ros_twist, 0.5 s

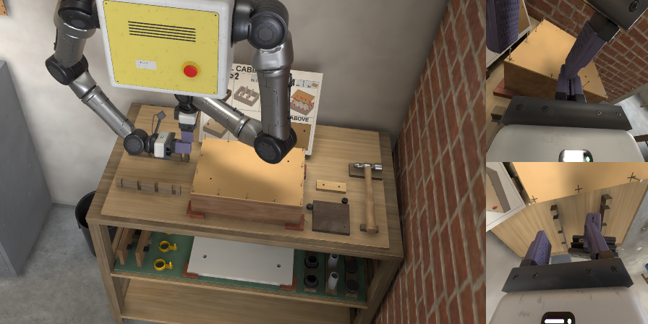R 156 -7 199, -4 0 -100, -100 0 4, 62. L 110 -8 170, 1 -100 0, -95 -1 31, 1. Base. Camera -1106 -267 1416, 69 4 -73, 11 -99 5

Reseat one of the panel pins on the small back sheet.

right_twist: {linear: {x: 0.000, y: 0.000, z: 0.000}, angular: {x: 0.00, y: 0.00, z: 0.00}}
right_gripper: {position: 0.060}
left_twist: {linear: {x: -0.004, y: 0.000, z: 0.001}, angular: {x: 0.00, y: 0.03, z: -0.01}}
left_gripper: {position: 0.000}
cmd_vel: {linear: {x: 0.000, y: 0.000}, angular: {z: 0.000}}
